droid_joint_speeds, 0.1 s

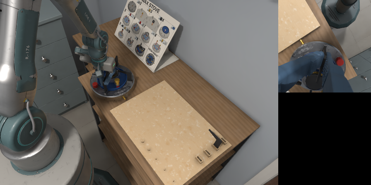R joints -20 29 130 0 21 -13, 412 141 125, 0 0 -100, -55 84 0, 4. Torso joints 247. Camera 70 -460 893, 43 45 -78, 72 -69 -1

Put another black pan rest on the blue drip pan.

[0.00, 0.06, 0.00, 0.00, -0.06, 0.00, 1.00, 0.000]
